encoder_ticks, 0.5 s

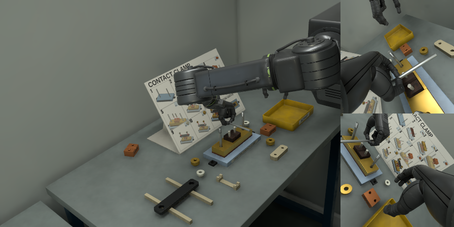R joints 85 67 -123 137 17 -52 80, 391 -189 162, 3 1 -100, 94 33 3, 55, tips 13 5 105, 20 73 105, 5 73 106, -9 34 55, -18 33 50. L joints 76 23 -109 77 122 -42 -54, 472 -1 105, -17 0 -99, 1 100 0, 0, tips 15 -31 90, 16 -45 92, 5 -37 56, -8 -34 50, -18 -33 45. Torso joints 872. Base. Camera -259 972 832, 64 -60 -48, -72 -68 -11
3020,2810,643,3606,2240,1455,2961,55,13,5,105,20,73,105,5,73,106,-9,34,55,-18,33,50,2912,2306,808,2929,3431,1572,1437,0,15,-31,90,16,-45,92,5,-37,56,-8,-34,50,-18,-33,45,872,0,0,2048

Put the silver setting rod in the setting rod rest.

3021,2809,643,3605,2240,1455,2961,55,13,5,105,20,74,105,5,74,106,-9,34,55,-17,33,50,2975,2493,669,3241,3324,1716,1531,0,18,-53,74,21,-24,74,5,-38,53,-8,-35,48,-18,-34,44,872,0,0,2048
